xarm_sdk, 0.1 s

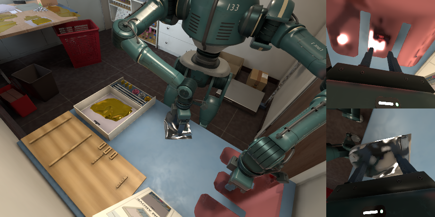R 371 26 793, 0 0 -100, 85 53 0, 85. L 534 289 827, 0 1 -100, 99 -15 0, 40. Base. Camera 820 120 1371, -63 -25 -74, -45 89 8
right.set_servo_cartesian([370.9, 26.5, 793.4, 180.0, 0.0, 121.8])
right.set_gripper_position(654)
left.set_servo_cartesian([533.9, 289.1, 827.2, -179.7, -0.5, 81.3])
left.set_gripper_position(312)
base.move(0.0, 0.0, 0.0)

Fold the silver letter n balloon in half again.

right.set_servo_cartesian([355.0, 28.3, 790.4, 180.0, 0.0, 139.8])
right.set_gripper_position(656)
left.set_servo_cartesian([534.4, 289.2, 827.4, -179.7, -0.5, 81.3])
